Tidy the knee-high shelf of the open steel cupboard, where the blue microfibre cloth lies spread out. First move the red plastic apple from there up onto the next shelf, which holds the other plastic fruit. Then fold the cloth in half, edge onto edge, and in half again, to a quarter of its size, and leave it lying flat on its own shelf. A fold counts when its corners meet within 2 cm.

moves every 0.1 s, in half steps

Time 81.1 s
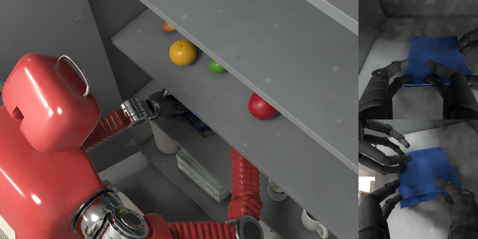C561 R494896472463574556585502553072t519456647i518544647m482550647r482455647e509844359 L470898489557564551566500425034t518525647i518475647m482475646r482525646e362872426

R524484494513502483500m500496500
R516502494510502486500m500495500
R505516497
R500522498503500497500 Lm500499501
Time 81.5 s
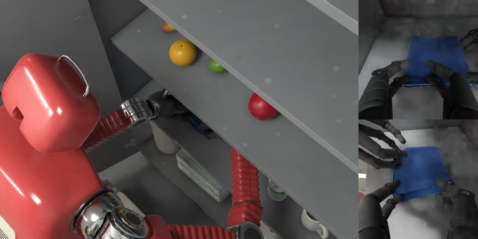C561 R497897471470574560585492553072t519456647i518544647m482546647r482456647e509844355 L470898489557564551566500425034t518525647i518475647m482474646r482525646e362872426

R500518500503500497500
R498510500
hold
hold
R498502500501506496500
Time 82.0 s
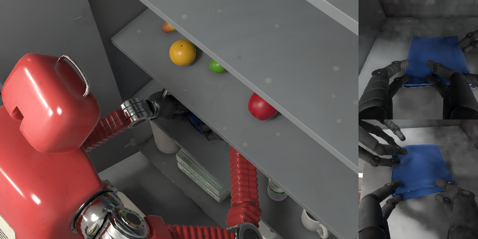C561 R497899472471574561585490553072t519456647i518544647m482545647r482456646e508845355 L470898489557564551566500425034t518525647i518475647m482475647r482525646e362872426

R496500501501512496500
R494498500500512500500e498502493
R495498503499512504500r500499500
R497498503499512506500
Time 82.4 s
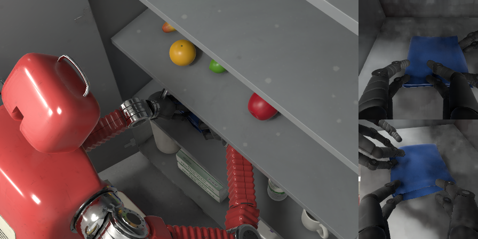C561 R497899472476574563589491545072t519456647i518544647m482545647r482457647e508845353 L470898489557564551566500425034t518525647i518475647m482475647r482525646e362872426

R495496503497510505500
R497494503497510503500 Lm500499501r500504502
R497496503500510502500r500499500
hold
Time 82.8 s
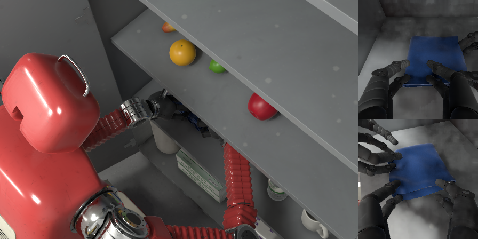C561 R496899473478574563592494538072t519456647i518544647m482545647r482456646e507846354 L470898489557564551566500425034t518525647i518475647m482475647r482525647e362872426

L499504498m500499500r500504501
R498498500500502500500 L499494498e496502507
L498482500e498502510
L498472500m500500499
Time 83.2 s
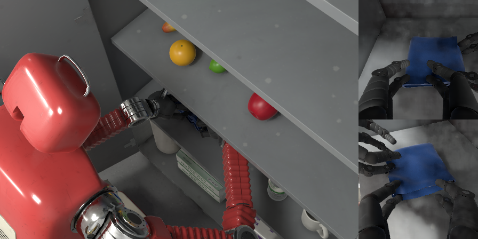C561 R496899473479574564593495537072t519456647i518544647m482545647r482456646e506847353 L470897489557565551566500425034t518525647i518475647m482474647r482526647e362872428

R500496500 L500468498
L500480498m500501500r500499500
Lr500497499
L498496500
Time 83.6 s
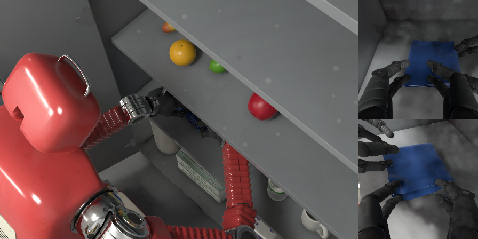C561 R496899473479574564593494537072t519456647i518544647m482545647r482455646e506847353 L470893489557565551566501425034t518525647i518475647m482475647r482527647e363872428

hold
hold
hold
R501482496500498498500 L495494503500500498500r500499500
R503466495499496498500 L488492507
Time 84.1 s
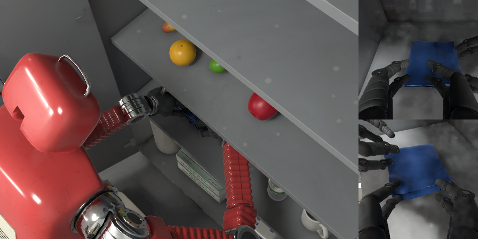C561 R496898472479574564592494538072t519456647i518544647m482545647r482455646e507847353 L470892489557564551566500425034t518525647i518475647m482475647r482526647e362872428

R505468495492490492500 L485490509502500499500
R503482495487482486500 L485490509502498499500
R501492494485480484500 L486490507
R503494495485478484500 L486490507502500499500
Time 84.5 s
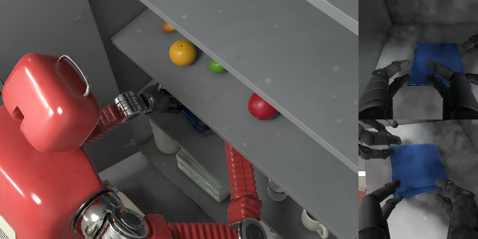C561 R497894471479582554586489550072t519456647i518544647m482545647r482455646e510842357 L466891492558563552567500425034t518525647i518475647m482475647r482525647e360872428

R503496497485478484500 L487490509503500497500
R501498496487480484500 L490490508
R501498496490488489500 L493492504
hold
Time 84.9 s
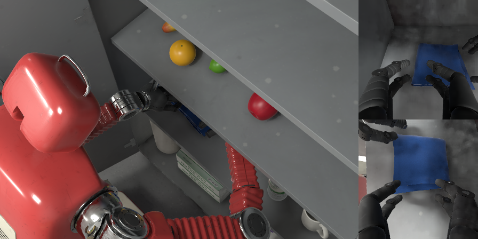C561 R498894470481588544578486561072t519456647i518544647m482545647r482455646e512839362 L465889493559562553567500425034t518525647i518475647m482475647r482525647e358872428

L498498500
hold
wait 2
R498496501
hold
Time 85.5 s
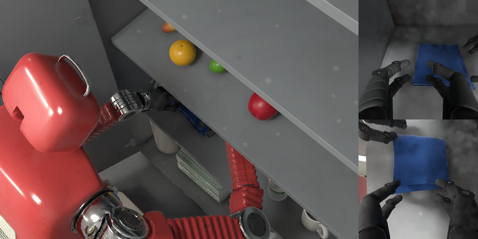C561 R498894470481588544578486561072t519456647i518544647m482545647r482455646e512839362 L465889493559562553567500425034t518525647i518475647m482475647r482525647e358872428

R498496500 L499496498
hold
hold
hold
R503504495509502504500 L509510496507498506500
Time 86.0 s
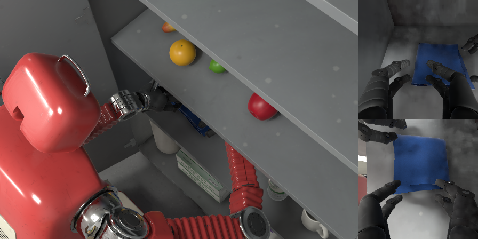C561 R498894470481588544578486560072t519456647i518544647m482545647r482455646e512839362 L464889493559562553567500425034t518525647i518475647m482475647r482525647e357872428

R507510489516504508500 L517524490512496511500
R507516487516502508500 L517526488512496511500e522500485
R505512495513502505500 L510522492508498508500
R503512497507502504500 L505518497
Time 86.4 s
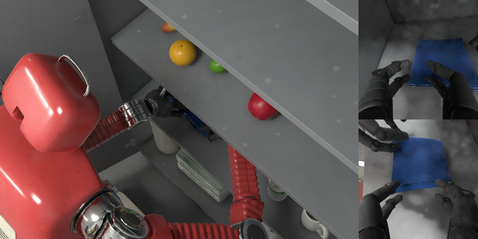C561 R499897469478581554580484557072t519456647i518544647m482545647r482455646e511842355 L467895491553562559568511427034t518525647i518475647m482475647r482525647e362872425

R500512498505500503500e498502493 L502516499
R498506500 L498510500
R498500500
R495498503 Lr500501500
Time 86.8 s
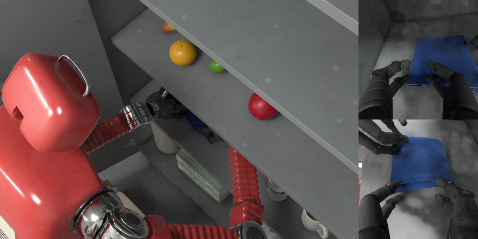C561 R499899469476580556581484557072t519456647i518544647m482545647r482455646e511842354 L468897491553562559568511427034t518525647i518475647m482475647r482524647e362872425

R492498508
R489496512
R489496512
R489496510 Lr500501500
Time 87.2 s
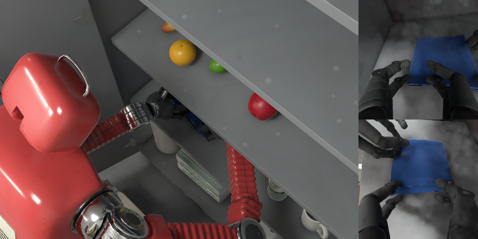C561 R497899471476580556581484557072t519456647i518544647m482545647r482455646e510843356 L468897491553562559568511427034t518525647i518475647m482475647r482524646e362872425

R490498508
hold
R498496501 Lr500502501
hold
hold
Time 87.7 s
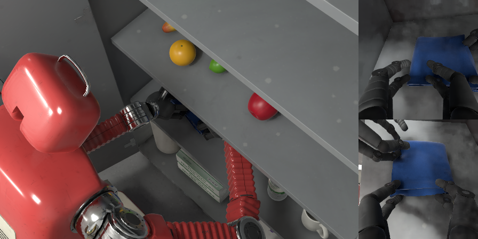C561 R496899472476580556581484557072t519456647i518544647m482545647r482455646e509843358 L468897491553562559568511427034t518525647i518475647m482475647r482525646e362872425

R497500503489502493500
R497502505481504487500
R497500505477506484500
R497500503478506482500
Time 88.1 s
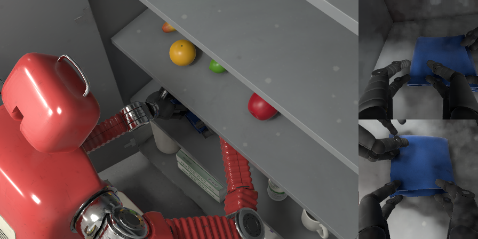C561 R495900473484587547581484557072t519456647i518544647m482545647r482456646e509841364 L468897491553562559568511427034t518525647i518475647m482475647r482525647e362872425

R497502503478504482500
R497502503477504484500r500500501
R497500503479504484500
R497500503481504485500
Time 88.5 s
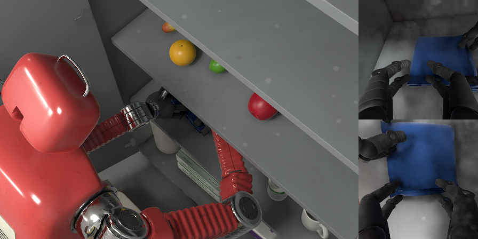C561 R495900473496595532581484557072t519455647i518544647m482545647r482456647e507839373 L468897491553562559568511427034t518525647i518475647m482475647r482525647e362872425

R500500502488502491500
Rt499501500
hold
Rr500500499
Lr500502500
L495500505
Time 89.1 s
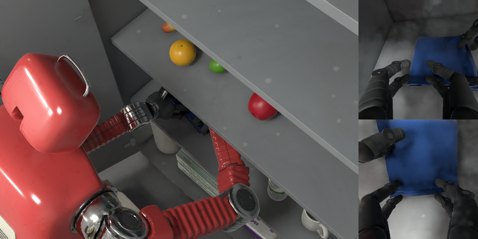C561 R495900473500596526581485557072t518456646i518544647m482545647r482456647e507838377 L468897491553562559568511427034t518525647i518475647m482475647r482525647e362872425

L490500508
L487500511
L486500513
L486500513r500498500
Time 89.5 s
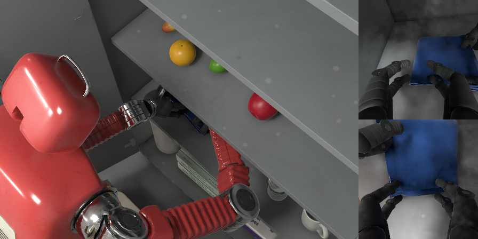C561 R495900473500596526581485557072t518456646i518544647m482545647r482456646e507838377 L466897493553562558568511427034t518525647i518475647m482475647r482529647e360872426

L486500513r500496500
L484500515r500493500
L484502515r500491499
R500500498500500498500 L489502512r500489499
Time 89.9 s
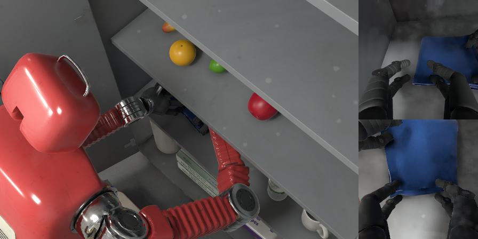C561 R495900473500596527581484557072t518456646i518544647m482545647r482456646e506838377 L464897495553562558568510427034t518525647i518475647m482475647r482534648e358872428

R500500498t500500501 Lr500486498
Lr500486498
Lr500485497
Lr500485497
